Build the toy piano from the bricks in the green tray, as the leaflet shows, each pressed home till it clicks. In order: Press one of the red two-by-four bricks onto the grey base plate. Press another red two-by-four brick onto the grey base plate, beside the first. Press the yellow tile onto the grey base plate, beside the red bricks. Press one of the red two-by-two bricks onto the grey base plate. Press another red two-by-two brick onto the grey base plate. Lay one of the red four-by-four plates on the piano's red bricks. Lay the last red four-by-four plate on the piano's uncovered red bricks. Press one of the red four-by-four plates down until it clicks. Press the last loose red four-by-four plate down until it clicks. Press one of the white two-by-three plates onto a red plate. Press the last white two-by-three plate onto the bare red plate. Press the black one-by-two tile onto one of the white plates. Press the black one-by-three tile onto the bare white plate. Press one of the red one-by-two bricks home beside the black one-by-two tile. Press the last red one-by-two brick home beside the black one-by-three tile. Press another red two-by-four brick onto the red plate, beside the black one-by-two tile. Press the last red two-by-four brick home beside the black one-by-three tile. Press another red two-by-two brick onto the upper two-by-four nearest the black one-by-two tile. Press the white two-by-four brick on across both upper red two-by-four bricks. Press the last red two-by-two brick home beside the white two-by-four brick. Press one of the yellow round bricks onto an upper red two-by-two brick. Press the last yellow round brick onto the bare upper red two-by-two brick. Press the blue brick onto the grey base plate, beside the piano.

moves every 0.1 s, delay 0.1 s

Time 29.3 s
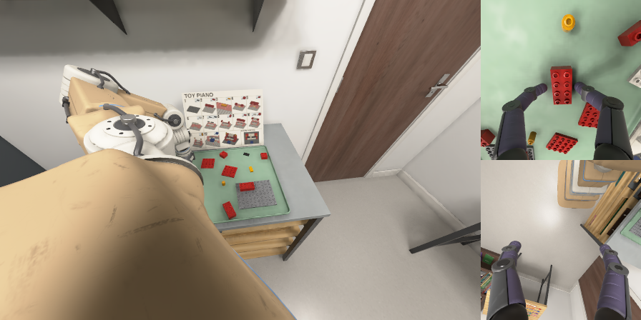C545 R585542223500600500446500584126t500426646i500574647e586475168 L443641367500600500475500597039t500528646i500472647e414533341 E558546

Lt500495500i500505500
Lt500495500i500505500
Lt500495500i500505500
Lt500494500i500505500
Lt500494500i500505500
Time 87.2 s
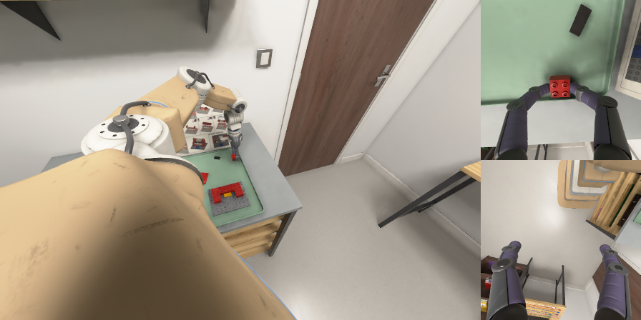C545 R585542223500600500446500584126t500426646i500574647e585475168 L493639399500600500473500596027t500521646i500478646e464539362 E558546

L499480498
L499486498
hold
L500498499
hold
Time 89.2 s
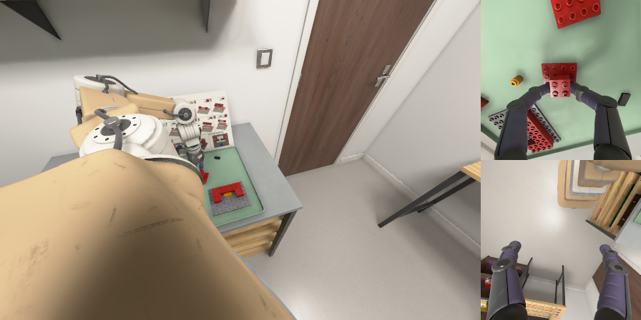C545 R585542223500600500446500584126t500426646i500574647e586475168 L454637366500600499507501600027t500521646i500478646e416538343 E558546

hold
hold
hold
hold
L501499500
hold
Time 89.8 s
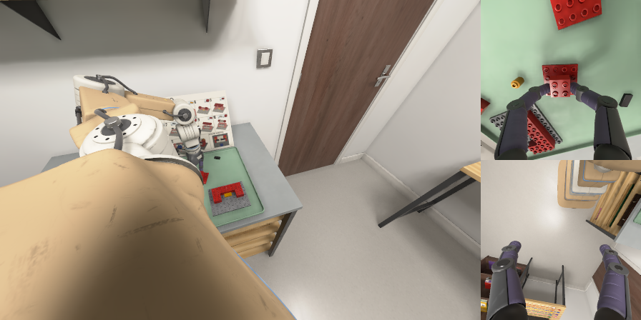C545 R585542223500600500446500584126t500426646i500574647e586475168 L454637367500600499508501600027t500521646i500478646e416538343 E558546

hold
hold
L499499498
L499500498
L499501498
L499501498
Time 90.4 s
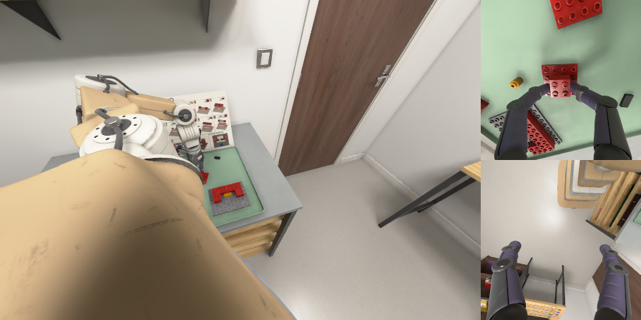C545 R585542223500600500446500584126t500426646i500574647e586475168 L454638366500600499508501600027t500521646i500478646e417538343 E558546

L500501499
L500501499
hold
L499500498
hold
hold
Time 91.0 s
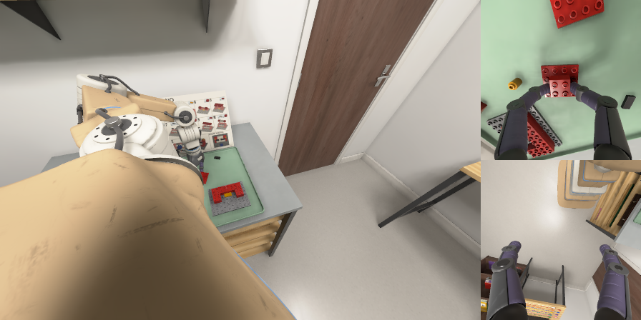C545 R585542223500600500446500584126t500426646i500574647e586475168 L454639366500600499508501600027t500521646i500478646e417538344 E558546

L499496499
L499493499
L500488498
L500485498
L500484499
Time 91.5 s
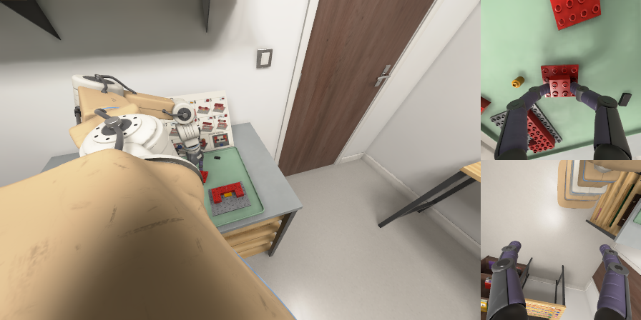C545 R585542223500600500446500584126t500426646i500574647e586475168 L454635366500600499508501600027t500521646i500478646e415537342 E558546

L500484499
L500489499
hold
hold
hold
B496501500
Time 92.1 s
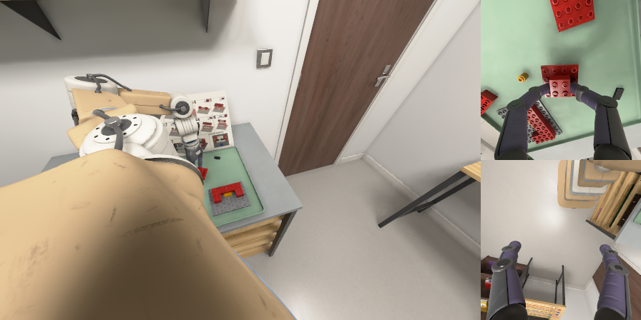C545 R585542223500600500446500584126t500426646i500574647e586475168 L454631366500600499508501600027t500521646i500478646e414537341 E558546

B485504500
B470509500
B459512500
B452514500
B451514500
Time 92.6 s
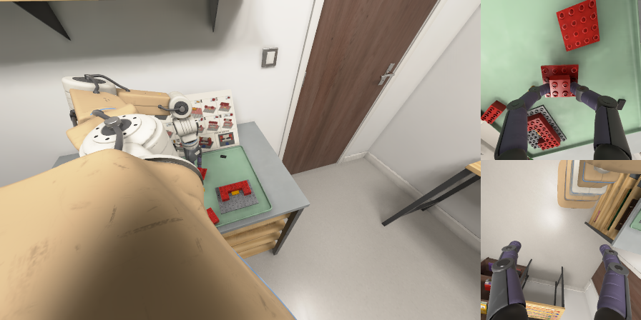C545 R584542223500600500446500584126t500426646i500574647e582475167 L453631366500600499508501600027t500521646i500478646e410537339 E558546

B456513500
L503498500500500500500 B469509501
B485504501
hold
hold
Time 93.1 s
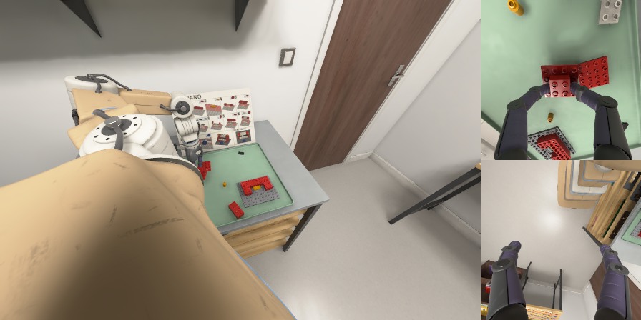C545 R586542223500600500446500584126t500426646i500574647e587475169 L455631367501600499508501600027t500521646i500478646e416537342 E558546

hold
hold
hold
hold
hold
